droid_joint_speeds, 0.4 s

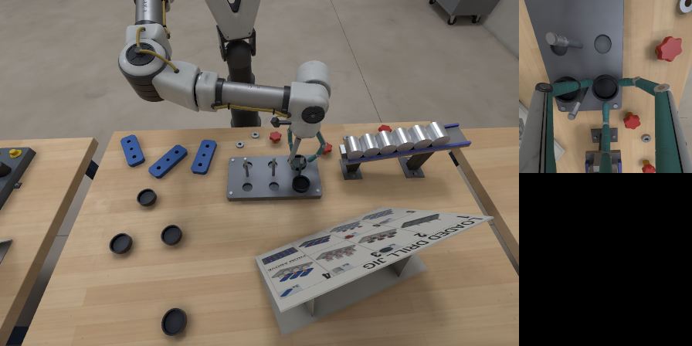R joints 77 13 -90 81 -103 85 116, 494 82 48, 0 1 -100, -67 74 1, 56, tips 0 -35 198, 30 18 199, -29 18 199. Torso joints 432. Base. Camera 907 -147 679, -53 12 -84, 26 96 -3

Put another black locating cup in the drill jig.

[0.32, 0.25, 0.14, 0.21, 0.28, 0.25, -0.08, 0.43, 0.000, -0.053, 0.001, 0.046, 0.026, 0.001, -0.050, 0.027, 0.001, 0.003, 0.000, 0.000, 0.000]
